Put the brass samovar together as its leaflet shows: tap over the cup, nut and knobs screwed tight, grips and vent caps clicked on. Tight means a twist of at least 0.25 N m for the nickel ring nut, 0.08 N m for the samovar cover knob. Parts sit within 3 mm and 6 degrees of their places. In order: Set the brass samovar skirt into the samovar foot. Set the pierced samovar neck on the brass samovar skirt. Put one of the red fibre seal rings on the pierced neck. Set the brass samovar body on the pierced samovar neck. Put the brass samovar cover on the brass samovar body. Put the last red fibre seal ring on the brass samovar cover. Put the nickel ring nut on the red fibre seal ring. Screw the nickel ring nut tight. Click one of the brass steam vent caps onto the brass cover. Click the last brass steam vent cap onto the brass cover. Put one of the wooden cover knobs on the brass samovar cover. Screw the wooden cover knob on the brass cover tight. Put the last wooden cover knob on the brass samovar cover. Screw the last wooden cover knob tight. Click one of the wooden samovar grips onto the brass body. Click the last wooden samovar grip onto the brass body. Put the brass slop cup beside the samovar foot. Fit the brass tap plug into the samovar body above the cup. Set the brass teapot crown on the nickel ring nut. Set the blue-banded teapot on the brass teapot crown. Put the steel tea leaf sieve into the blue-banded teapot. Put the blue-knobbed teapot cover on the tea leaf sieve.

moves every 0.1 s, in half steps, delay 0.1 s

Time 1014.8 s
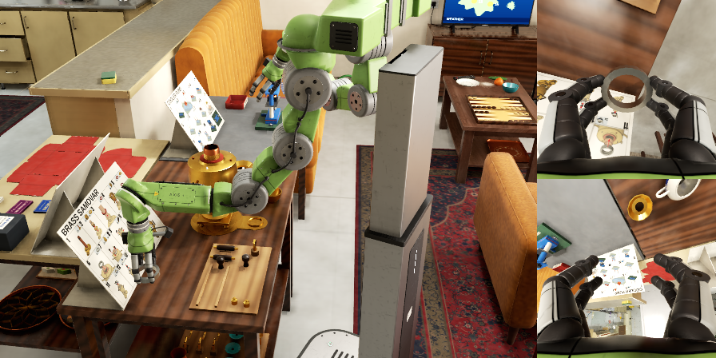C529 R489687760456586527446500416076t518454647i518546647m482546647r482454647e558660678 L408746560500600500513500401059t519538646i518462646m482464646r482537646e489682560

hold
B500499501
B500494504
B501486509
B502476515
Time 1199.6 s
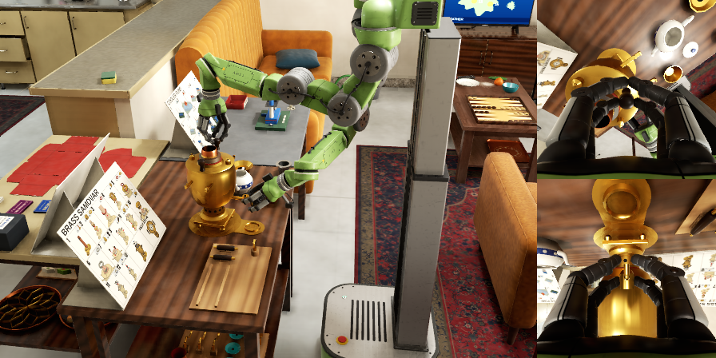C529 R478747654424561523471500404013t519486647i518514647m482516647r482485647e575687698 L448699683499600500581501558000t518509643i518495641m482483646r482518646e525641650

hold
hold
hold
hold
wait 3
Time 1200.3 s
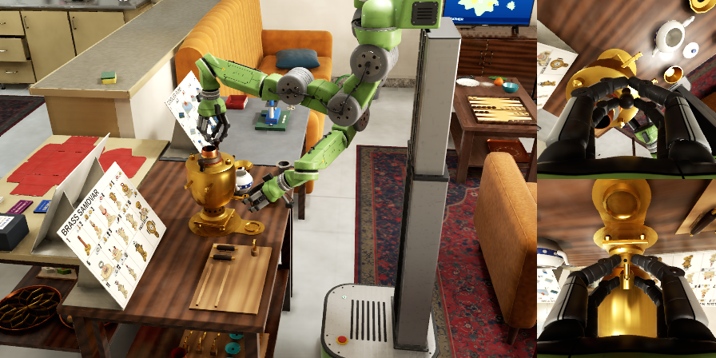C529 R478747654424561523471500404013t519486647i518514647m482516647r482485647e575687698 L447699684499600500581501558000t518509643i518495641m482483646r482518646e524641650

L504482501
L502478502
L502480502
hold
hold
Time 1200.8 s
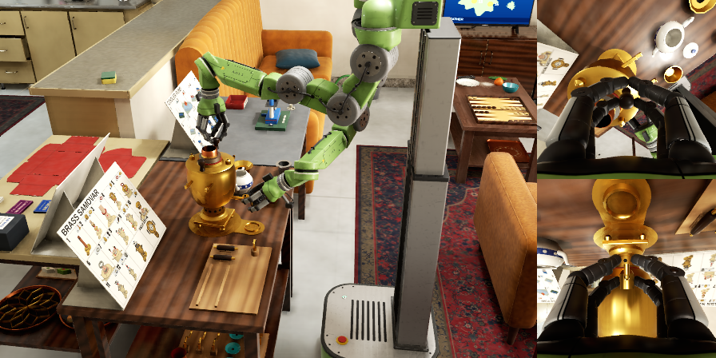C529 R478747654424561523471500404013t519486647i518514647m482516647r482485647e575687698 L447699684499600500581501558000t518509643i518495641m482483646r482518646e524640650

L508488501502500502500
L510492500500500500500
L510494500500500500500
L508494501
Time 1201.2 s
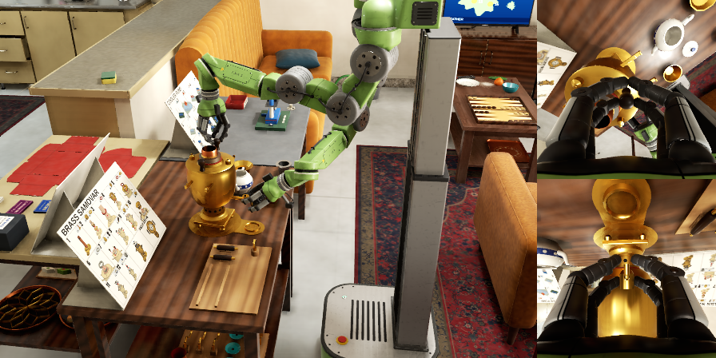C529 R478747654424561523471500404013t519486647i518514647m482516647r482485647e575687698 L448700683501600499581499558000t518509643i518495641m482483646r482518646e523640651

L504492501
L504490501
L504490501
L504494501
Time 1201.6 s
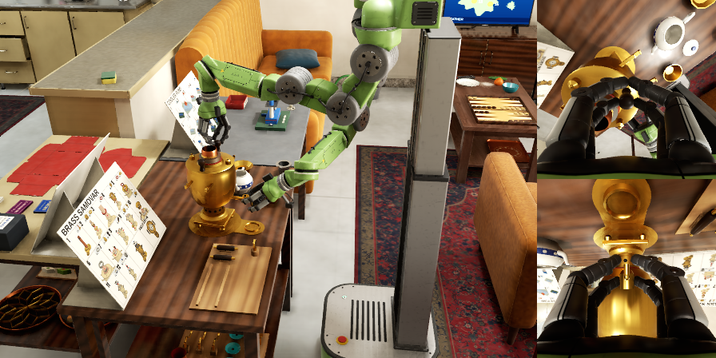C529 R478747654424561523471500404013t519486647i518514647m482516647r482485647e575687698 L448701683502600499581499558000t518509643i518495641m482483645r482518646e523640650

L504496501
L504498501m500515495
hold
hold
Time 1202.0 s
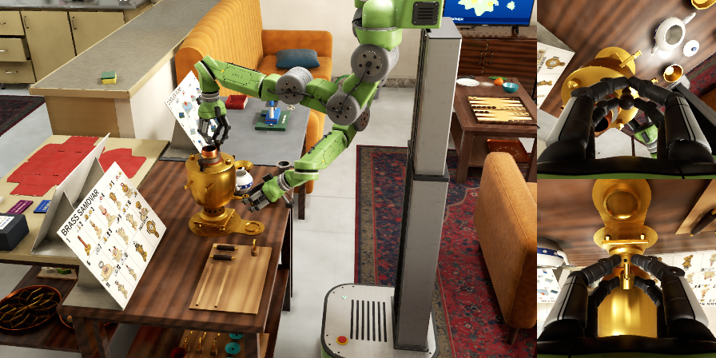C529 R478747654424561523471500404013t519486647i518514647m482516647r482485647e575687698 L448701683501600499581499558000t518509643i518495641m482483645r482518645e523641651

hold
L502486502503500506500
hold
hold
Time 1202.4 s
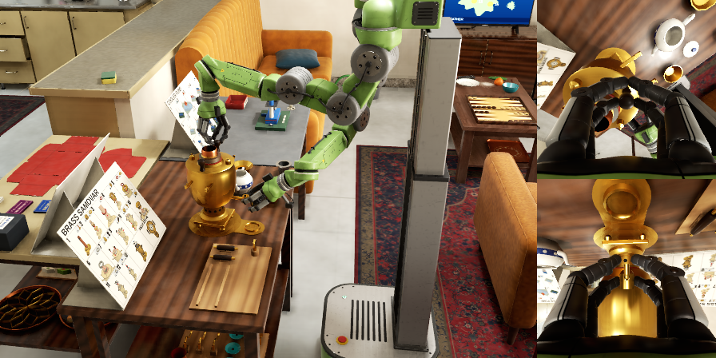C529 R478747654424561523471500404013t519486647i518514647m482516647r482485647e575687698 L447701684500600500581500558000t518509643i518495641m482483646r482518646e523641650

hold
hold
hold
L504484501
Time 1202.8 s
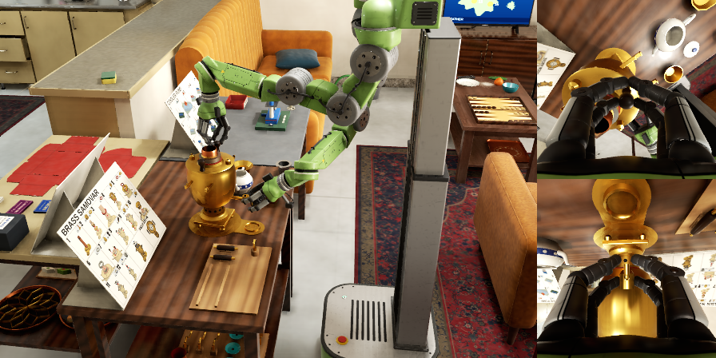C529 R478747654424561523471500404013t519486647i518514647m482516647r482485647e575687698 L448702683501600500581500558000t518509643i518495641m482483646r482518646e524641650

hold
L504482501
L504476501
L504474501
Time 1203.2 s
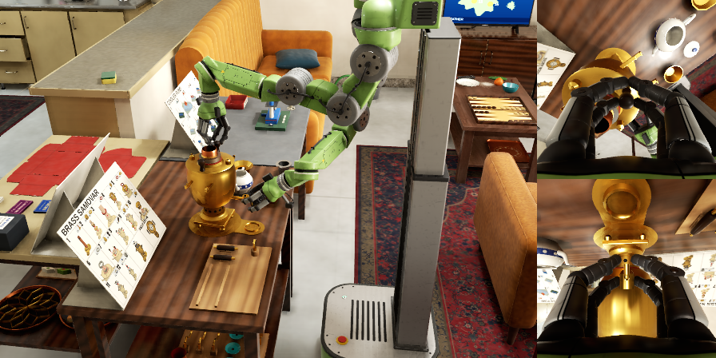C529 R478747654424561523471500404013t519486647i518514647m482516647r482485647e575687698 L448702683501600500581500558000t518509643i518495641m482483646r482518646e524641650

L504474501
L503476504
Le456502515
L503482504
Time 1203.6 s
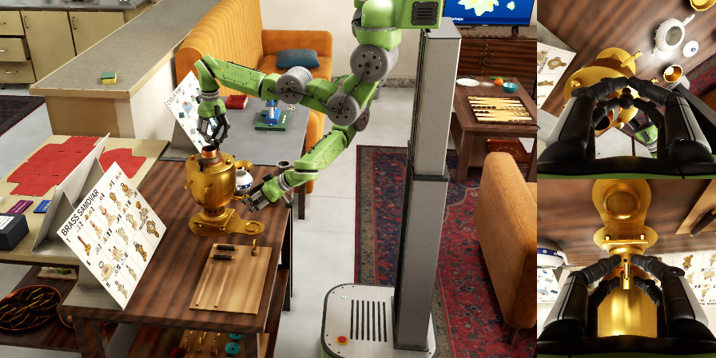C529 R478747654424561523471500404013t519486647i518514647m482516647r482485647e575687698 L447700684500600500581500558000t518509643i518495641m482483646r482518646e523641651

L505486503500500502500
L504488501
L506490501
L504490501
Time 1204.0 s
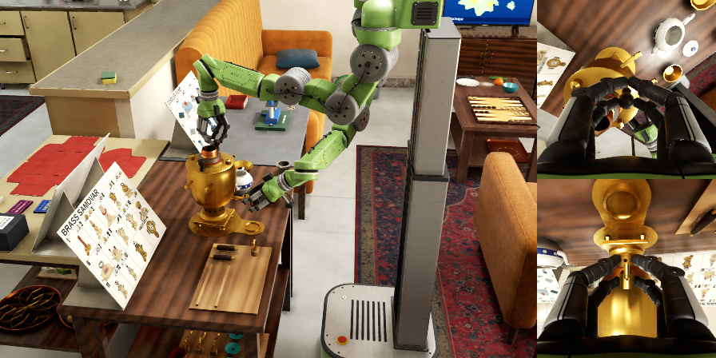C529 R478747654424561523471500404013t519486647i518514647m482516647r482485647e575687698 L447701684502600499581499558000t518509643i518495641m482483646r482518646e523641651

L504488501
L504488501
L504490501
L504490501
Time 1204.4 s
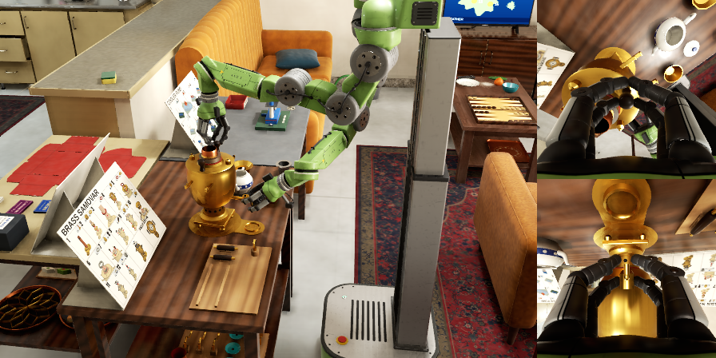C529 R478747654424561523471500404013t519486647i518514647m482516647r482485647e575687698 L447703684502600499581499558000t518509643i518495641m482483646r482518646e523642651

hold
hold
hold
L513490504503542504500
L521492507502582502500i500502500m500514495r500485495
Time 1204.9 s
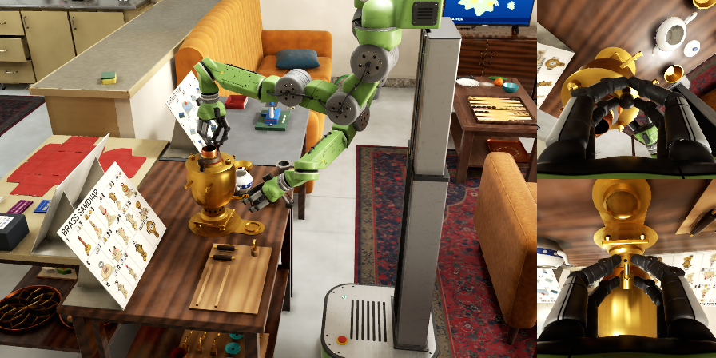C529 R478747654424561523471500404013t519486647i518514647m482516647r482485647e575687698 L448703684501600499583499555000t518509643i518495641m482483646r482518646e523643651

L523492504502598502500i500501500
L523492502502598502500t500499500
L522494500502598502500
L522494496500598502500
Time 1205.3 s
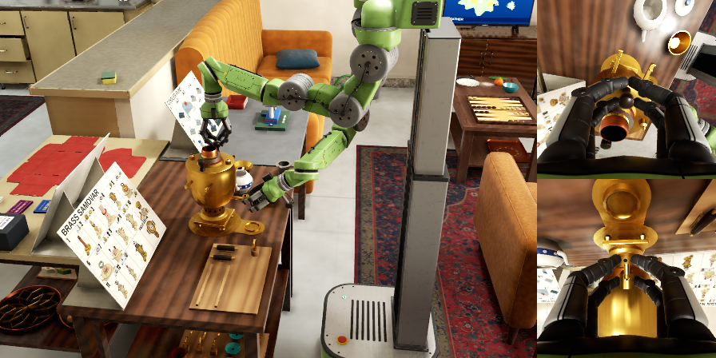C529 R478747654424561523471500404013t519486647i518514647m482516647r482485647e575687698 L451702684501600500599499486000t518509643i518495642m482483646r482518646e526647650

L521494492500598500500
L521496490500598500500
L518498489500598500500
L516498487500598500500
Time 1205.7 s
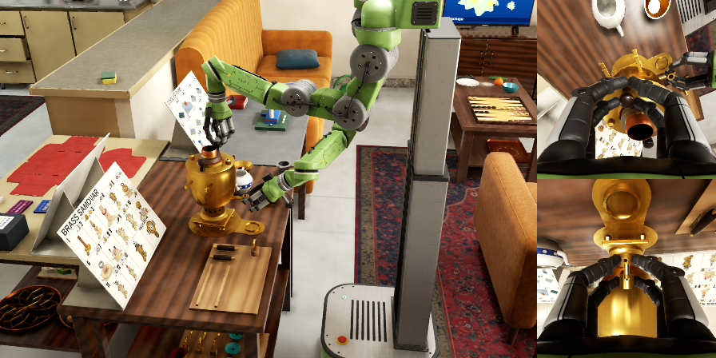C529 R478747654424561523471500404013t519486647i518514647m482516647r482485647e575687698 L453702683500600500563500422000t518509643i518495642m482483646r482518646e529652649

L514498486500598500500
L511498484498598500500
L510498484498598500500
L508498487500592500500m500513495r500486495
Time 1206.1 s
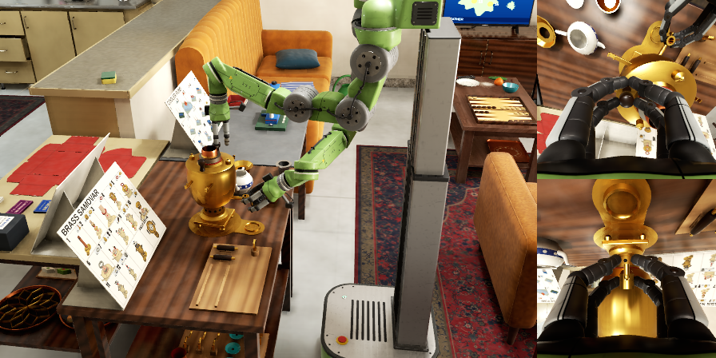C529 R478747654424561523471500404013t519486647i518514647m482516647r482485647e575687698 L454702680500600500494500400000t518509643i518495642m482483646r482518646e529656648

L507496491500556500500t500503500i500497501m500509496r500490496
L508496497500520500500t500509502i500488503m500501499r500499499
Lt500513503i500483504m500495500r500505500
Lm500495500r500506500
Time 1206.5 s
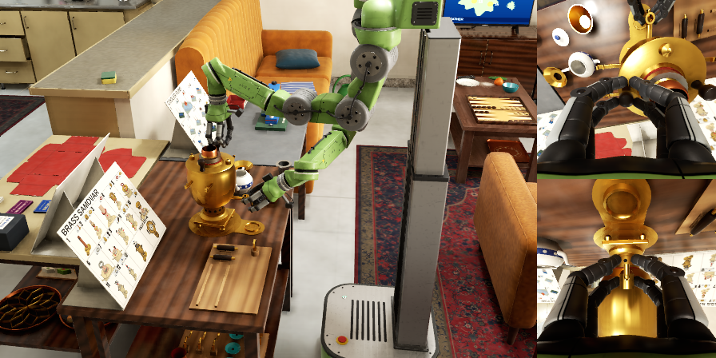C529 R478747654424561523471500404013t519486647i518514647m482516647r482485647e575687698 L454701678500600500460500408010t518515645i518488644m482482646r482518646e528656647

Lt500506501i500492502m500495500
Lm500498500r500502500
Rr500535479 L510498498
L510494500500492500500i500499500
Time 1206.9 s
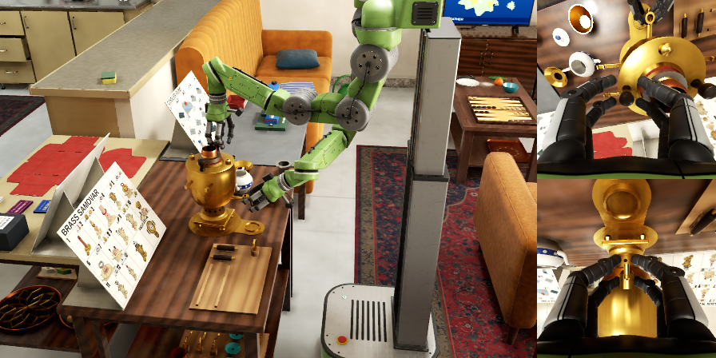C529 R478747654424561523471500404013t519486647i518514647m482516647r482485647e575687698 L454701678500600500460500408029t518523646i518478647m482477646r482522646e528656647

L511494506500454500500
L512496512500412500500
L511498516500394500500
L507500517500390500500
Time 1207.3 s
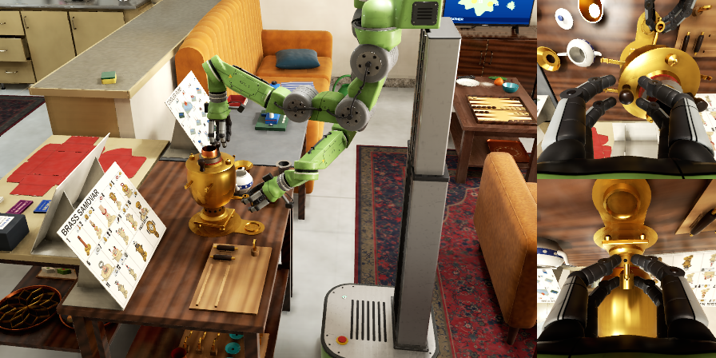C529 R478747654424561523471500404013t519486647i518514647m482516647r482485647e575687698 L454700680500600500503500400030t518523646i518477647m482477646r482523646e529652648

L502500514500390500500
L500498512500390500500
L500500510500392500500
Rr500535480 L497500509500390502500
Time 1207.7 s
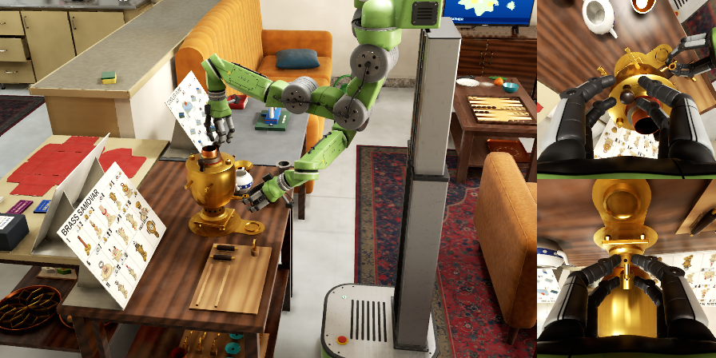C529 R478747654424561523471500404013t519486647i518514647m482516647r482485646e575687698 L453700684501600500576499435030t518523646i518477647m482477646r482523646e527645650

L495500505500390502500
L494500501500392502500
L493498497500392502500
L489490498500390502500
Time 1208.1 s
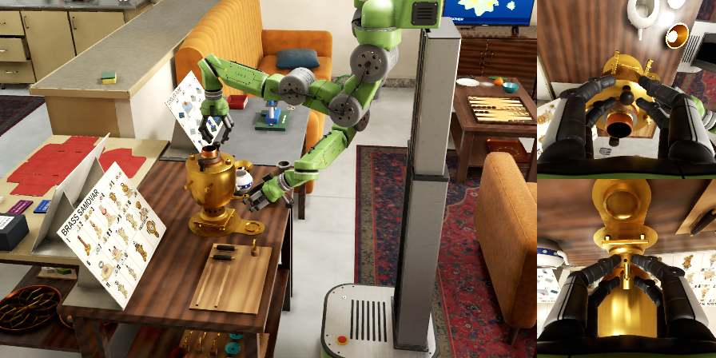C529 R478747654424561523471500404013t519486647i518514647m482516647r482485647e575687698 L450701684501600500599499512030t518523646i518477646m482477646r482523646e525639651

L489484494501390504500
L490480491501400506500t500498500i500503500m500502500r500498500
L495480495503438508500t500496500i500505500m500504500r500496500
L500480500503478508500t500496500m500504500r500496500
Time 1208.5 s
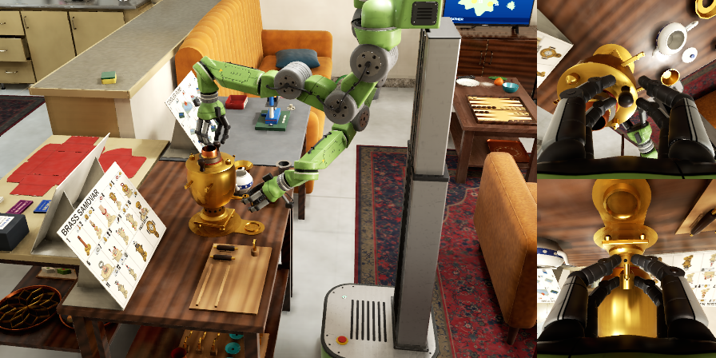C529 R478747654424561523471500404013t519486647i518514647m482516647r482485647e575687698 L447702683503600499564499577028t518522646i518478646m482479646r482522646e522636650

L502482502t500496500i500505500m500504500r500496500
L501480504t500496500i500505500m500498500r500496500
L501480504t500496500r500496500
L503480504505508507500t500499500i500502499m500502500r500498499
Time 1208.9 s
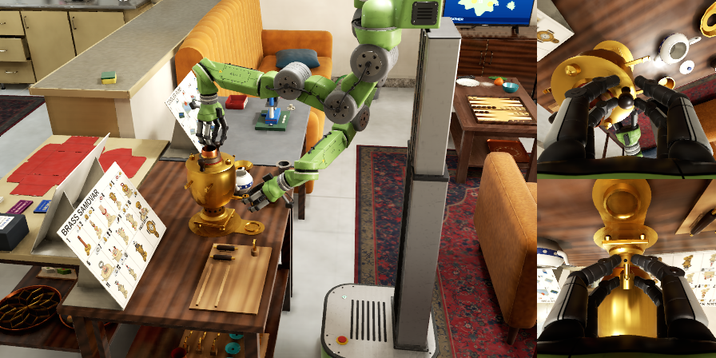C529 R478747654424561523471500404013t519486647i518514647m482516647r482485647e575687698 L447703683503600498560500580016t518517646i518484647m482481646r482518647e522637651

L507482507505546505500t500497498i500506497m500508498r500493497
L514484510505588503500t500494497i500511495m500513496r500488495
L518482509505608503500t500493497i500511495m500515495r500486495
L518482509505610503500i500507497
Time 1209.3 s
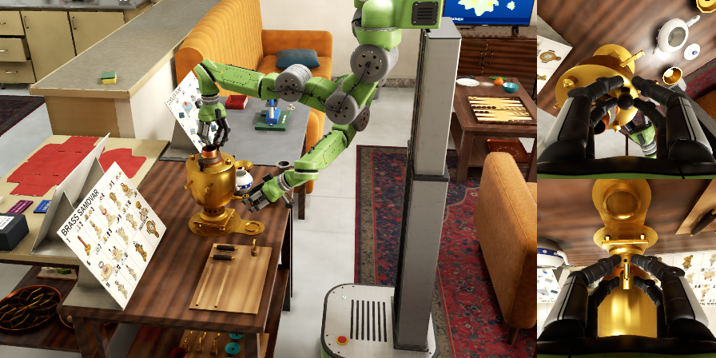C529 R478747654424561523471500404013t519486647i518514647m482516647r482485647e575687698 L449704683503600498588499547003t518511644i518493643m482481646r482516645e524640651

L519482507505612503500i500503499
L521482505505612503500
L520482501505612503500
L522484498504612501500
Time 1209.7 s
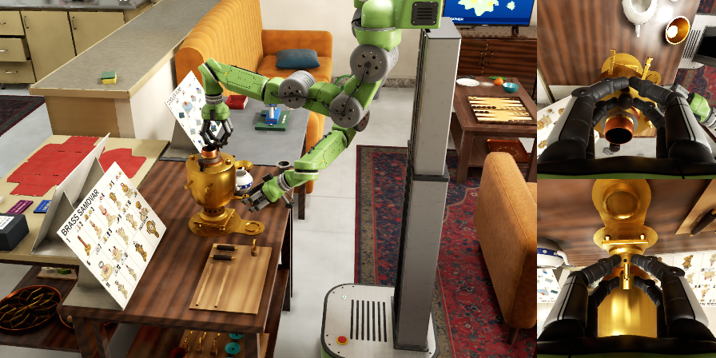C529 R478747654424561523471500404013t519486647i518514647m482515647r482485647e575687698 L452704683501600499594498467000t518509643i518496642m482481646r482516646e527646650

L522486496502612502500
L519492493502612502500
L518496489500612500500
L516496487500612500500
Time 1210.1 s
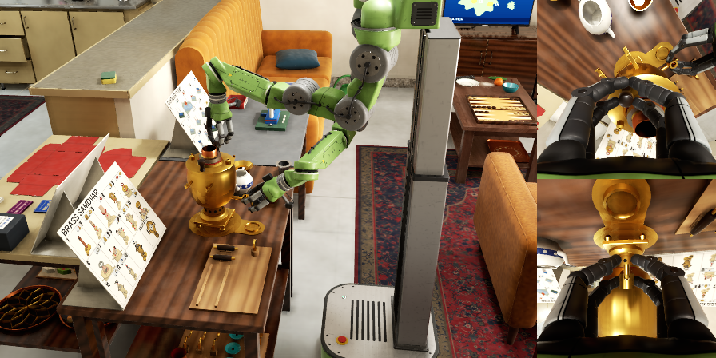C529 R478747654424561523471500404013t519486647i518514647m482516647r482485647e575687698 L454702681500600500540500408000t518509643i518496642m482482646r482517646e529650648

L512496486500612500500
L510496486500604500500
L509496490500566500500
L510496496500524500500
